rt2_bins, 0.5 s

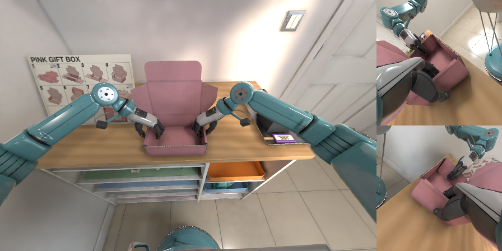R 496 -87 31, 0 0 -100, 4 100 0, 3, tips 15 44 123, 21 62 124, 4 63 121. L 493 136 36, 0 2 -100, 1 100 2, 36, tips 16 -21 124, 22 -72 125, 4 -72 125. Base. Camera 166 -4 452, 67 -3 -74, -4 -100 0

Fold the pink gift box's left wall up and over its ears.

0 128 128 128 128 128 128 255 128 128 128 128 128 128 128 128 128 129 129 126 129 128 128 166 127 124 128 127 127 128 128 127 128 128 128 128
